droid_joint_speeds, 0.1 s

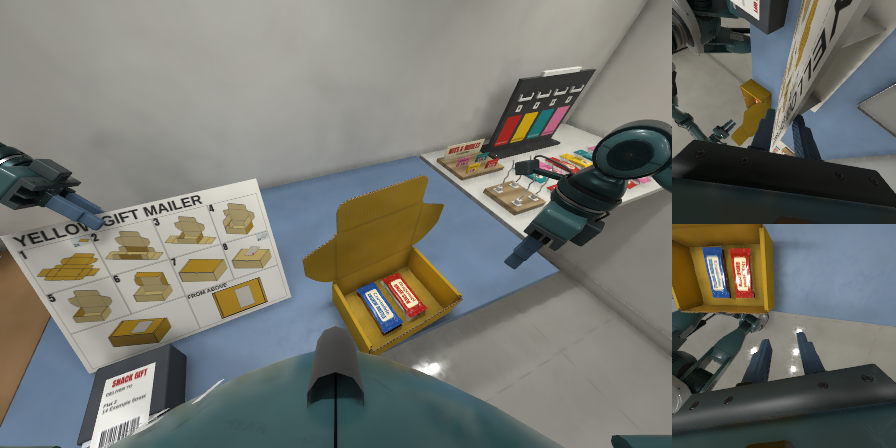R joints 90 79 -87 116 97 -88 -2, 380 -332 213, 0 14 -99, 64 -76 -11, 36. L joints 85 73 -83 66 132 -103 122, 427 430 256, -13 -70 -70, 80 35 -49, 26. Torso joints 410. Base. Head 0 45. Camera 111 0 561, 71 0 -71, 0 -100 0

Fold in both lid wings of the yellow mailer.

[0.00, 0.00, 0.00, 0.00, 0.00, 0.00, -0.01, 0.68, 0.06, -0.08, 0.03, -0.10, -0.01, -0.08, 0.05, 0.64, 0.000, 0.000, 0.000, 0.00, 0.00, 0.00]
